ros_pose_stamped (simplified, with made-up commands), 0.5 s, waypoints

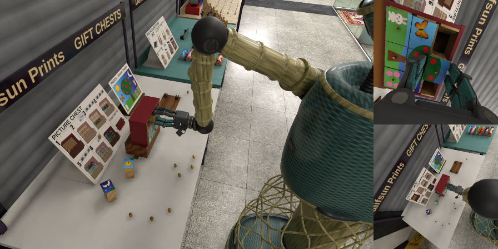R 723 -297 202, 97 -23 0, 0 0 100, 55. Base. Camera 621 647 987, -3 -75 -66, -100 0 5
pose: {position: {x: 0.7231, y: -0.2973, z: 0.2024}, orientation: {x: 0.555, y: 0.439, z: 0.437, w: 0.555}}
gripper: {position: 0.0547}
base: {forward: 0.0000, left: 0.0000, turn_left: 0.000}

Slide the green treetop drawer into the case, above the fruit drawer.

pose: {position: {x: 0.7150, y: -0.2955, z: 0.2029}, orientation: {x: 0.555, y: 0.440, z: 0.437, w: 0.555}}
